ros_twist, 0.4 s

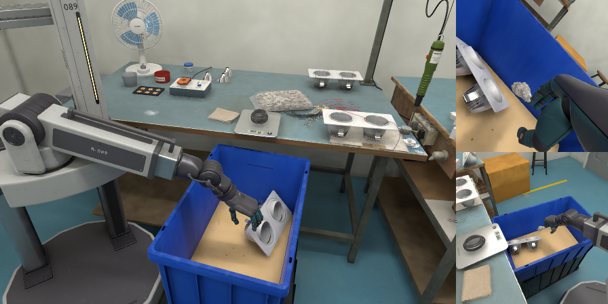R 399 495 613, 1 0 -100, 61 80 0, 42, tips 15 19 122, 21 76 123, 4 76 123, -13 76 119, -28 78 107. Camera 1016 22 1387, -71 46 -54, 54 84 1

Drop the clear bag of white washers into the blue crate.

twist: {linear: {x: -0.001, y: 0.000, z: -0.002}, angular: {x: 0.00, y: 0.00, z: 0.00}}
gripper: {position: 0.042}
thumb: {thumb_x: 0.000, thumb_y: 0.000, thumb_z: 0.000}
index: {index_x: 0.000, index_y: 0.000, index_z: 0.000}
middle: {middle_x: 0.000, middle_y: 0.000, middle_z: 0.000}
ring: {ring_x: 0.000, ring_y: 0.000, ring_z: 0.000}
little: {little_x: 0.000, little_y: 0.000, little_z: 0.000}
